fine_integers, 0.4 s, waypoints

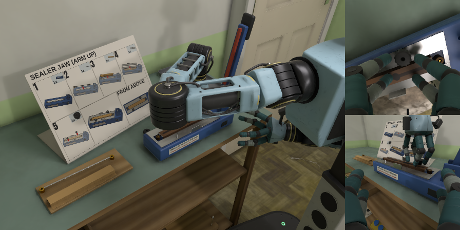R 205 196 92, 56 83 -2, 83 -56 1, 112, tips 19 -66 131, 19 66 131, -19 66 131, -19 -66 131. L 341 312 85, 0 0 -100, -15 -99 0, 32, tips 19 25 131, 19 -24 131, -19 -24 131, -19 24 131. Base. Camera -430 750 757, 71 -33 -62, -39 -92 4
20548,19574,9248,-16426,-8826,-16228,11170,1856,-6592,13112,1857,6574,13120,-1857,6574,13120,-1857,-6579,13117,34101,31181,8513,31323,-2382,31,3237,1881,2458,13096,1857,-2398,13084,-1857,-2383,13103,-1857,2379,13102,0,0,0

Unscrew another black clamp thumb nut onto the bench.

20558,19575,9247,-16420,-8839,-16243,11170,1856,-6583,13117,1857,6567,13123,-1857,6567,13123,-1857,-6567,13123,34898,32429,8571,28036,-14085,21,3260,1881,2440,13092,1857,-2460,13074,-1857,-2342,13120,-1857,2357,13108,-12,4,2
